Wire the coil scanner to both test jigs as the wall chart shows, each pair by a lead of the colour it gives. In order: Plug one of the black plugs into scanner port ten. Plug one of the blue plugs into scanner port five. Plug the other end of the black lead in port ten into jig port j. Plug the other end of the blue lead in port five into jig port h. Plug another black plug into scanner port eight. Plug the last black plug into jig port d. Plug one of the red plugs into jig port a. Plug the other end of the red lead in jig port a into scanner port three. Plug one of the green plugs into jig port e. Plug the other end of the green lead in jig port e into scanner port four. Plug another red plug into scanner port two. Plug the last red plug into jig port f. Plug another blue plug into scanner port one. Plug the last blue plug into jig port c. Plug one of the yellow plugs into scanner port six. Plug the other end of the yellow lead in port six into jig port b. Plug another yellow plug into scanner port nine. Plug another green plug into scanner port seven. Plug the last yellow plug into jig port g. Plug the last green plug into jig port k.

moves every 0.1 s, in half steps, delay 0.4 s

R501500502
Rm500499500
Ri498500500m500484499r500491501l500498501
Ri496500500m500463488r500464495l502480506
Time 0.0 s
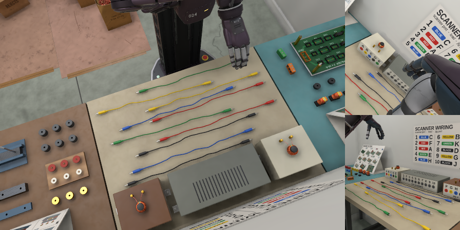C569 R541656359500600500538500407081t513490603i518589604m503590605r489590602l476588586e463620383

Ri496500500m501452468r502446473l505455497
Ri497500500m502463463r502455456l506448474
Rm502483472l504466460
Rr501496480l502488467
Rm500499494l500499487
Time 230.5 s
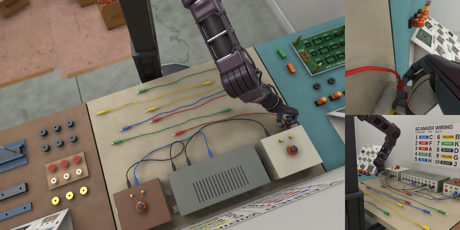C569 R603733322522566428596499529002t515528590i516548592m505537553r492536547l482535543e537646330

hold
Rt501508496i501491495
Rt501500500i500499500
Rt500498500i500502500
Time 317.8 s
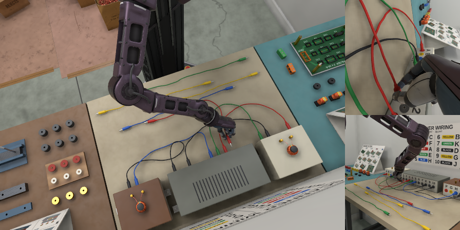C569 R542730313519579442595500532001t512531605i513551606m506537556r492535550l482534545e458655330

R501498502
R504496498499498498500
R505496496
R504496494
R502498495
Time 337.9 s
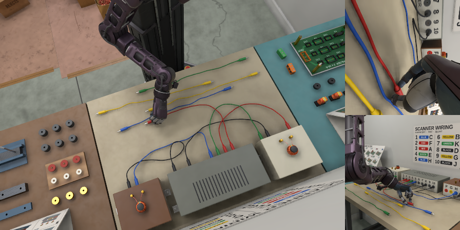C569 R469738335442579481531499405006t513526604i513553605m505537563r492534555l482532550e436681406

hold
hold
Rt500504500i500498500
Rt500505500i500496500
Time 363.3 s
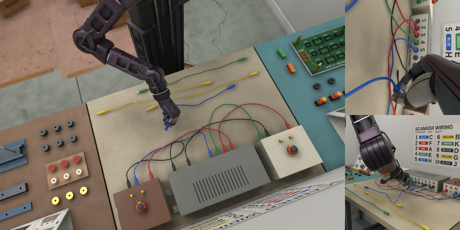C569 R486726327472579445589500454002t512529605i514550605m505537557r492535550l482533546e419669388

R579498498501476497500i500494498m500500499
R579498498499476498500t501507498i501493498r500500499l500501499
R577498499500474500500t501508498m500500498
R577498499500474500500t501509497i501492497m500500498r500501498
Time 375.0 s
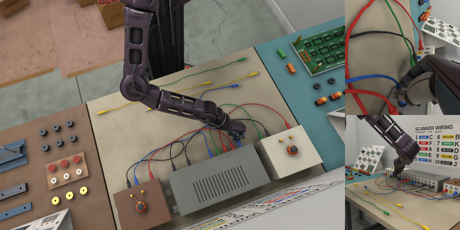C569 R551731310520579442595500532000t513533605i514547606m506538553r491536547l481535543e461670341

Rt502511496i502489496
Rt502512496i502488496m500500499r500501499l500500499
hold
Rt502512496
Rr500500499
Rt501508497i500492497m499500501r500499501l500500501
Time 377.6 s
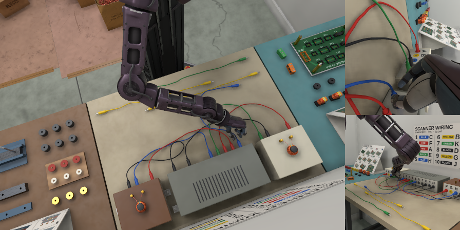C569 R550727314520579442595500532007t513525604i513554606m505537562r492534555l482533550e459670342

R516492561504466505500
R517496559505466506500
R517496559507466506500
R517494559507466506500
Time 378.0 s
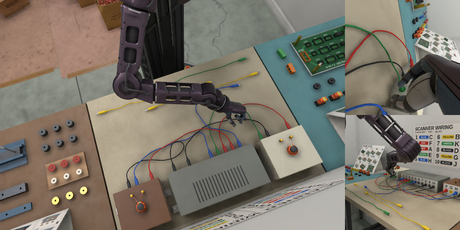C569 R551721326524580445592500540007t513525604i513554606m505537562r492534555l482533550e455670343

R517494559506466504500
R517494559504466505500
R518494558505466506500
R518494558505468506500
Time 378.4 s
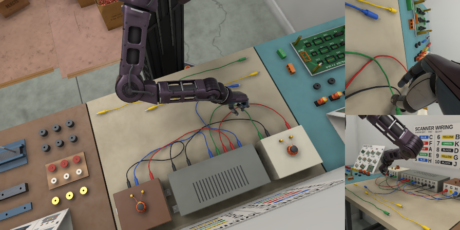C569 R554720338532583454580502560007t513525604i513554606m505537562r492534555l482533550e458666338

R517494559507466506500
R513496556506466504500
R509500547503466501500
R500508538501468497500
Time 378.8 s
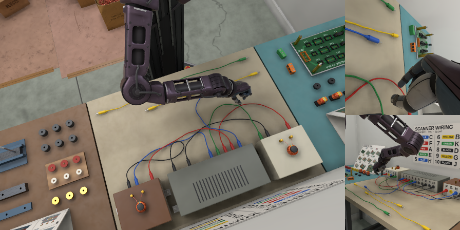C569 R557719349539585464565502576007t513525604i513554606m505537562r492534555l482533550e463663334

R492512530500468496500
R488516526501468493500
R487518524500466491500
R489520523500466491500
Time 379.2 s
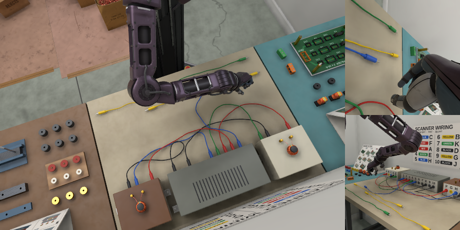C569 R559719359544586476546501589007t513525604i513554606m505537562r492534555l482533550e470660332

R487520524498466492500
R487520524498466492500
R487518524498466492500
R487520524500468491500
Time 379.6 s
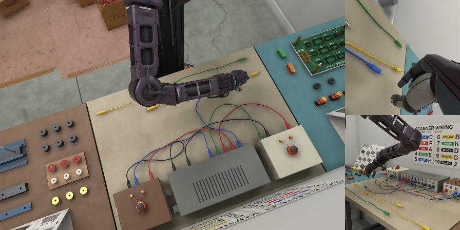C569 R557722364552584487526499597007t513525604i513554606m505537562r492534555l482533550e471659331

R489528523498472492500
R492540519499476494500
R497544517498482496500
R502542513500490500500
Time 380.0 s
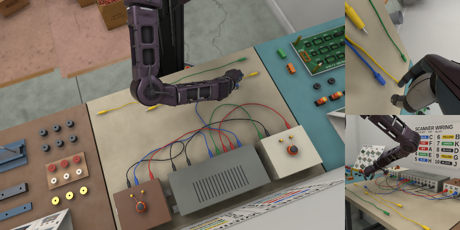C569 R554726368559581499504499600007t513525604i513554606m505537562r492534555l482533550e472661332

R502534510498494501500
R501526506
R499514503500498500500
hold
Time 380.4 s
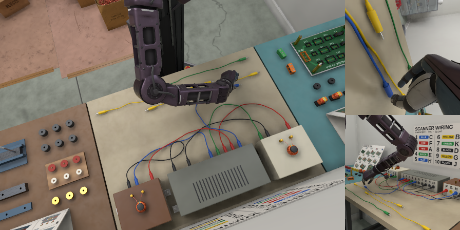C569 R553733372561579507489499599007t513525604i513554606m505537562r492534555l482533550e474666336

R501500502
hold
hold
R501502502
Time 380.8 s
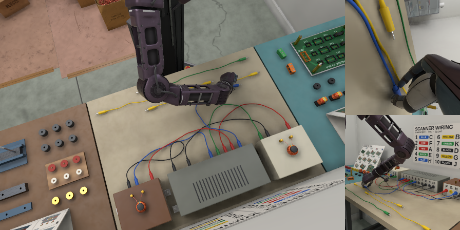C569 R553737372561579509487499599007t513525604i513554606m505537562r492534555l482533550e476669338

R501504502
R501506502
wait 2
Rt500500501
hold
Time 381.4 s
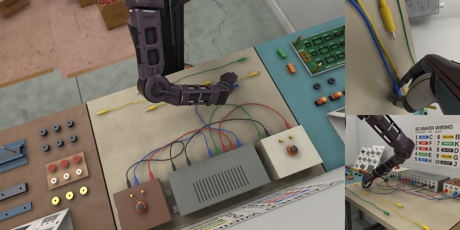C569 R553738373561579509487499599007t513525604i513554606m505537562r492534555l482533550e476669338

Ri500499500
Rt501500500
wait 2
Rt501506500i501494500
hold
Ri501493500
R502502499t500504500i501492499
Rt500505499i501493498
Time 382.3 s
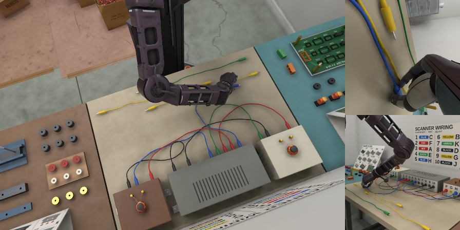C569 R553738373561579509487499599007t512525605i513553606m505537562r492534555l482533550e476669339

Rt501509497i502489496m500500498r500500498l501500499
Rt501511496i502488495m500500497l501500498
Rt501512496i502486495r500500497
Rm500500497l500500498
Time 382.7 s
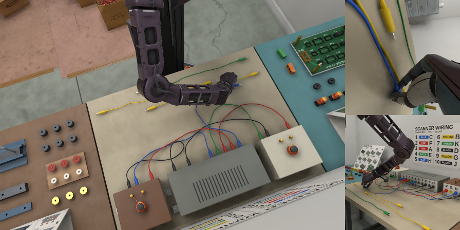C569 R553738373561579509487499599002t512529605i513550607m505537562r492534555l482533550e476669339

Rt501511497r500500498l500500498
Rm500500497r500500498
R501498502
R500494500m500500497r500500498l500501498
R502486499t501510497i502489497r500500498
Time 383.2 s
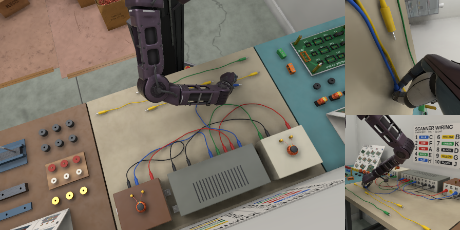C569 R553738373561579509487499599000t512530605i513550606m505537559r492534552l482533547e476669339

R505474496498506501500t501507498i501492498m500500498r500501498
R508464494498512501500m499500500
R509458487500522500500i501492498m500500501r500501500l500500501
R514456482500528500500m500500502r500501501
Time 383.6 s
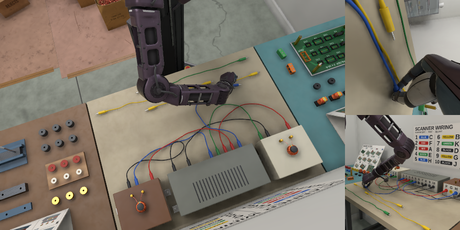C569 R553737373561579509487499599001t512530605i513549606m506537556r492533550l482534545e476669338

R517464479500532500500
R522476476500534500500
R525486473499534498500
R528494471499534498500
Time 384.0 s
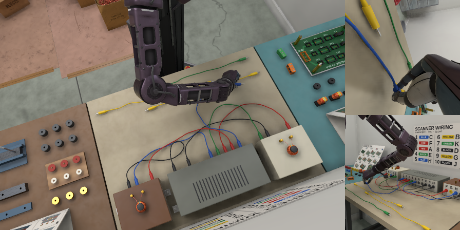C569 R554730370561579502497499600001t512529605i513549606m505537555r492534549l482534545e474666336

R528498469500534500500e507496497
R529498468500534500500
R529498468500534500500
R530498470500534500500
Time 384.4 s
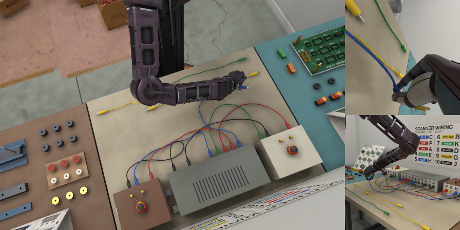C569 R558726365560579488519500598001t512529605i513549607m505537557r492535550l482534545e472663333

R529498468500534500500
R529498468498534501500
R529500468498534501500t502509497i502491497
R529500468498534501500t502510497i502490497m500500499
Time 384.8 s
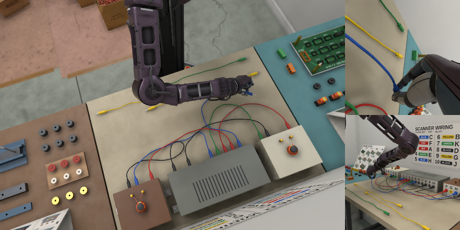C569 R564726358556579476541499591001t512529605i513549607m505537557r492535550l482534545e473663334

R529498468499534498500t502511496i502489496r500500499l500500499
R528496467499534498500t501512496m500500498
R528498467498534501500i501488496m500500498r500501498l500500498
R528498467498534501500m500500498l500501498
